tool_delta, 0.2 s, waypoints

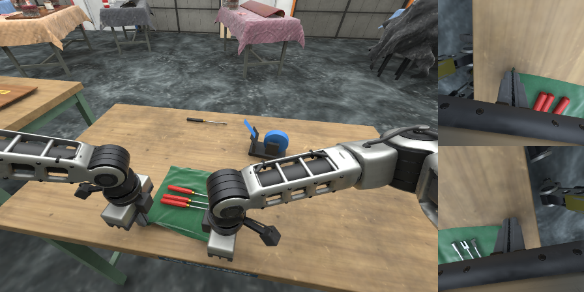R 13 460 164, 0 100 0, -20 0 -98, 2. L -195 460 219, 0 100 0, 22 0 98, 2. Base. Camera 1326, 0 68 73, 100 0 0

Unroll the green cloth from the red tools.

R500501502500500501498 L500499501500500501498 B500500500
